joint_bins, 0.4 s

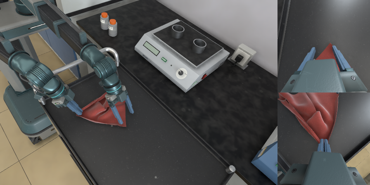R joints -15 111 111 13 -70 -33, 722 56 877, 28 29 -91, 71 -70 0, 2. L joints 1 136 163 -5 -61 10, 867 197 887, 48 8 -87, 16 -99 0, 60. Torso joints 607. Camera 1148 -79 1580, -39 46 -79, 66 74 11

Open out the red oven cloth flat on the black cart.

128 128 128 128 128 128 0 126 129 129 127 127 130 217 128
